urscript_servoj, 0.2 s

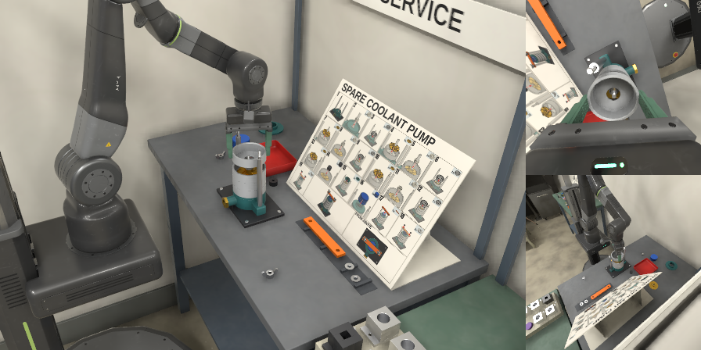R joints -10 24 101 0 55 -60, 464 3 169, 0 0 -100, -94 35 0, 86. Torso joints 466. Base. Camera -43 -1059 873, 38 74 -55, 89 -46 0
servoj([-0.1704, 0.4228, 1.7546, -0.0008, 0.9651, -1.0466])
rq_move(55)
set_torso([0.466])
set_base([0.000, 0.000, 0.0000])

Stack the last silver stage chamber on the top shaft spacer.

servoj([-0.1711, 0.4408, 1.7678, -0.0008, 0.9345, -1.0458])
rq_move(78)
